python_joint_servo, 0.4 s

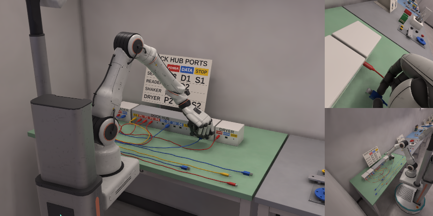R joints 17 24 112 -66 53 105, 557 -276 39, 8 1 -100, -11 -99 -2, 1, tips 25 51 154, 26 82 157, 9 64 89, -14 61 80, -31 59 73. Torso joints 521. Base. Camera -1066 -736 831, 87 36 -35, 38 -92 -1
arm.servo_j([0.298, 0.414, 1.961, -1.152, 0.926, 1.832])
arm.gripper.move(0.001)
arm.move_thumb(0.025, 0.051, 0.154)
arm.move_index(0.026, 0.082, 0.157)
arm.move_middle(0.009, 0.064, 0.089)
arm.move_ring(-0.014, 0.061, 0.080)
arm.move_little(-0.031, 0.059, 0.073)
torso.move(0.521)
base.move(0.000, 0.000, 0.000)

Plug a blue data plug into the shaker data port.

arm.servo_j([0.290, 0.513, 1.803, -1.093, 1.022, 1.664])
arm.gripper.move(0.000)
arm.move_thumb(0.028, 0.075, 0.141)
arm.move_index(0.031, 0.059, 0.142)
arm.move_ring(-0.014, 0.060, 0.080)
arm.move_little(-0.030, 0.059, 0.072)
